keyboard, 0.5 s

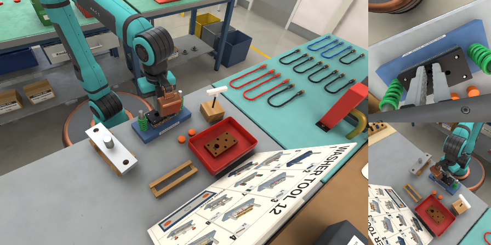R -61 500 480, 1 100 -1, 90 -1 44, 11. Camera 575, 5 77 63, 100 -6 0

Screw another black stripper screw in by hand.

> d2 w1 e43 x3
